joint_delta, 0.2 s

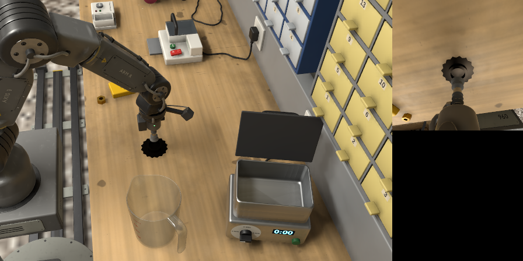R joints 15 23 29 122 -17 39 26, 445 74 39, 0 0 -100, 0 -100 0, 0. Torso joints 503. Camera 365 -682 929, 17 64 -75, 98 -21 4

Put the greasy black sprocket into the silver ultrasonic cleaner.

R482529480507475465520500
